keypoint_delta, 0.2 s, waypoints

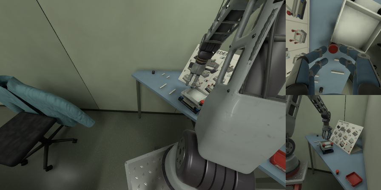R 328 413 506, 0 100 0, -58 0 -82, 31, tips 19 -24 147, 18 24 146, -18 24 146, -18 -23 146. Base. Camera 527, 0 73 69, 100 0 0

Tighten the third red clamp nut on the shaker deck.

R500500500500500505499500494t500500500i500501500m500500500r500500500 B500500500
